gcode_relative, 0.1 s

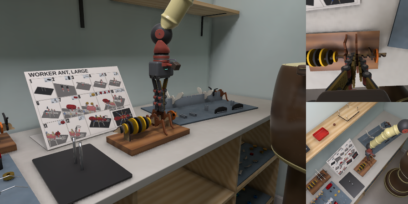R 361 497 120, 0 0 -100, 35 -94 0, 5. Base. Camera -431 849 338, 90 -36 -23, -37 -93 0

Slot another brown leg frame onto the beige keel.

G91 G1 X0.8 Y-0.3 Z-1.5 A0.0 B0.0 C0.0 S0.0
